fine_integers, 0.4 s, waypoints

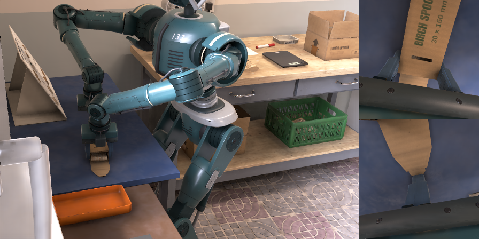R 338 -147 13, -5 -9 -99, 90 -43 0, 0. L 444 73 26, -11 -24 -96, -91 42 0, 61. Base. Camera 1180 1336 888, -58 -68 -44, -78 63 6
33813,-14729,1299,26040,16534,-1361,0,44359,7312,2586,15578,-24510,2138,6108,0,0,0

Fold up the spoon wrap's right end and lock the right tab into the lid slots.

34225,-13907,1201,26131,16605,-987,35,44223,7113,2525,15560,-24440,2166,5299,-57,41,0
